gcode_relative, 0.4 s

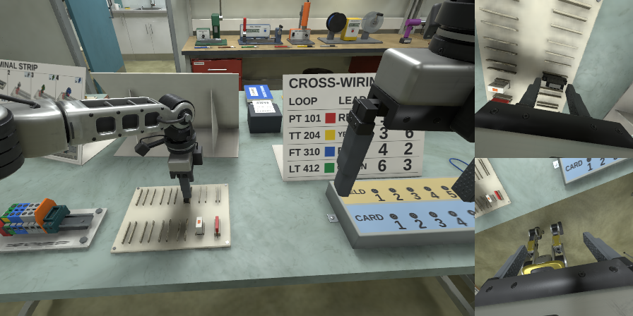R 306 -153 307, 0 0 -100, 0 -100 0, 110. L 558 157 49, 0 0 -100, 99 11 0, 49. Base. Camera 127 5 468, 80 5 -60, 6 -100 0

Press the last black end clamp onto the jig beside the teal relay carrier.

T2 G91 G1 X0.3 Y0.0 Z-3.9
